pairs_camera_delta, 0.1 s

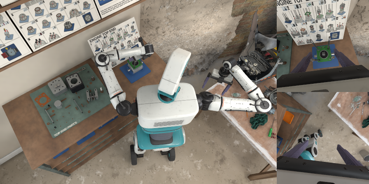R 525 -16 1459, -10 61 79, 91 37 -17, 128. L -17 -264 1549, -32 1 95, 81 -52 28, 96. Base. Camera 1465, 2 -45 -89

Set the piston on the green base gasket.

R: position x=+0 y=+0 z=+0 | L: position x=+1 y=-20 z=-40 rotation rx=+0.0 ry=+0.0 rz=-0.1 | base forward=+0 left=+0 turn_left=+0.0
